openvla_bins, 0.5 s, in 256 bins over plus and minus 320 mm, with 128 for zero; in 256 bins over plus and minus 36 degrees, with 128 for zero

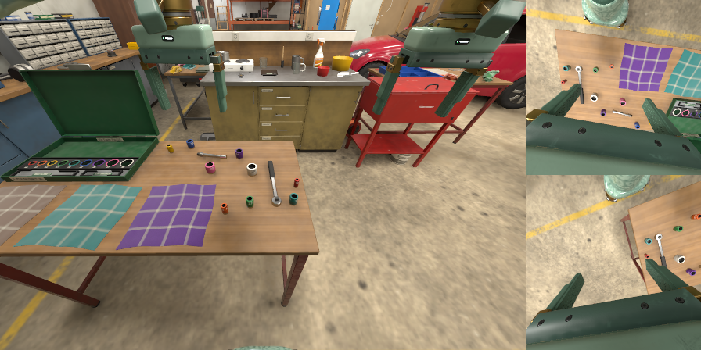R 290 -131 343, 0 73 68, -100 -7 7, 110. L -140 -143 353, 0 73 68, -100 -7 7, 110. Base. Head 0 43. Camera 529, 0 -73 -68

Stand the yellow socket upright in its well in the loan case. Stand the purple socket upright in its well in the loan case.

128 128 128 128 128 128 255 128 128 128 128 128 128 255 138 187 128 128 128
